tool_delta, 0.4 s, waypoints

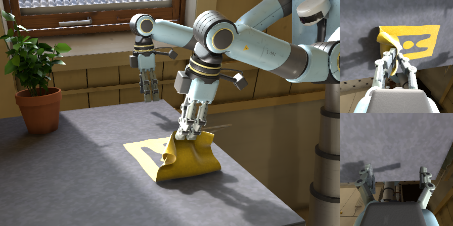R -88 323 1284, 0 100 0, -28 0 96, 104. L 18 291 824, -27 94 20, -28 -28 92, 3. Camera 380, -1 28 96, 100 5 0

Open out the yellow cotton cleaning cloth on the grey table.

R500500500 L499553529487500497498
